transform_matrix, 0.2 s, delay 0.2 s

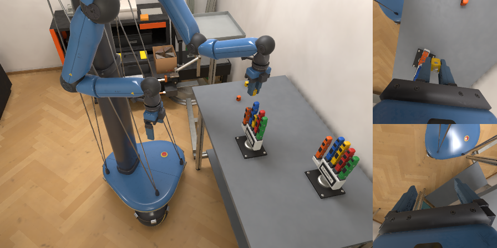R 210 -205 939, 0 0 -100, 0 100 0, 94. L 579 61 1028, -1 0 -100, 73 68 -1, 23. Base. Camera 558 -914 1770, -20 67 -72, 96 29 1
right matrix: -1.000 0.000 0.000 0.210 0.000 1.000 -0.001 -0.205 0.000 -0.001 -1.000 0.939; gripper: 0.094
left matrix: -0.679 0.734 -0.009 0.579 0.734 0.679 -0.002 0.061 0.004 -0.008 -1.000 1.028; gripper: 0.023
base: 0.000 0.000 0.000

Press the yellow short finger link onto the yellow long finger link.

right matrix: -1.000 0.000 0.000 0.210 0.000 1.000 0.000 -0.205 0.000 0.000 -1.000 0.939
left matrix: -0.499 0.866 0.001 0.619 0.866 0.499 -0.007 -0.018 -0.007 -0.002 -1.000 1.072; gripper: 0.000
